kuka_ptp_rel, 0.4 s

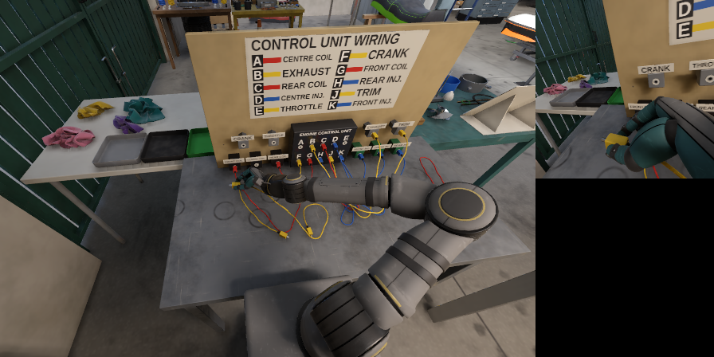R joints 70 60 85 134 39 -14 -35, 465 181 172, 5 82 -57, 100 -7 -1, 3, tips 16 28 104, 14 49 105, 5 38 53. Torso joints 587. Base. Head -8 49. Camera 17 148 707, 65 -9 -75, -14 -99 0

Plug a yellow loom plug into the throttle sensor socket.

PTP_REL {A1 -1.43, A2 0.61, A3 4.37, A4 3.14, A5 0.70, A6 -24.87, A7 11.77}
GRIP(0.0)
